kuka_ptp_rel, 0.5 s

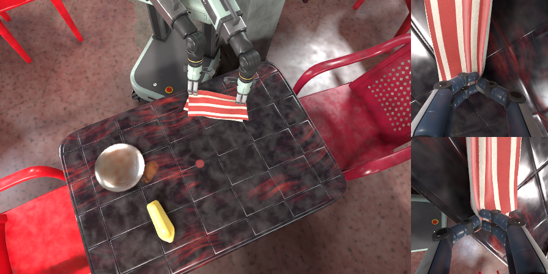R joints -60 78 132 -15 -66 53, 390 316 750, 30 7 -95, 93 20 31, 0, tips 0 -7 142, 12 8 144, -12 8 145. L joints 51 76 29 4 -72 -40, 349 516 748, 11 2 -99, -97 -21 -11, 0, tips 0 5 142, 12 -8 145, -12 -7 145. Torso joints 587. Camera 939 591 1860, -31 -13 -94, -38 92 0

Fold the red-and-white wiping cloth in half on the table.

R: PTP_REL {A1 0.03, A2 0.25, A3 2.7, A4 0.96, A5 -1.46, A6 -0.09}
L: GRIP(0.3)
